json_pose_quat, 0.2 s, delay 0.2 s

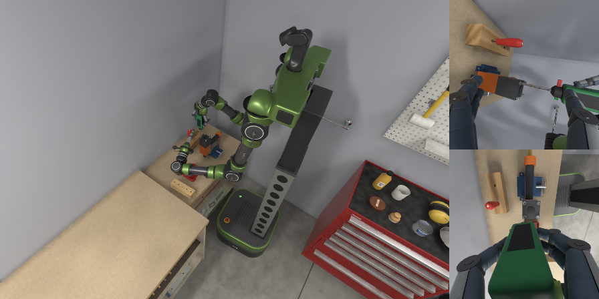R 498 6 1116, -1 3 -100, -100 2 1, 36, tips 0 -26 145, 12 26 145, -12 27 146. L 505 100 1010, 21 -92 -34, 8 -33 94, 126, tips 0 75 146, 12 -74 146, -12 -74 147. Base. Camera -116 1002 2218, 25 -60 -76, -88 -47 8
{"right": {"position": [0.498, 0.006, 1.116], "rotation": [0.010, -0.699, 0.715, 0.014], "gripper": 0.036, "thumb": [0.000, -0.026, 0.145], "index": [0.012, 0.026, 0.145], "middle": [-0.012, 0.027, 0.146]}, "left": {"position": [0.505, 0.100, 1.010], "rotation": [0.571, 0.814, 0.092, 0.065], "gripper": 0.126, "thumb": [0.000, 0.075, 0.146], "index": [0.012, -0.074, 0.146], "middle": [-0.012, -0.074, 0.147]}, "base": [0.000, 0.000, 0.000]}

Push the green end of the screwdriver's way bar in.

{"right": {"position": [0.498, 0.005, 1.108], "rotation": [0.007, -0.698, 0.715, 0.014], "gripper": 0.021, "thumb": [0.000, -0.002, 0.136], "index": [0.012, 0.004, 0.138], "middle": [-0.012, 0.006, 0.140]}, "left": {"position": [0.506, 0.100, 1.010], "middle": [-0.012, -0.074, 0.146]}}
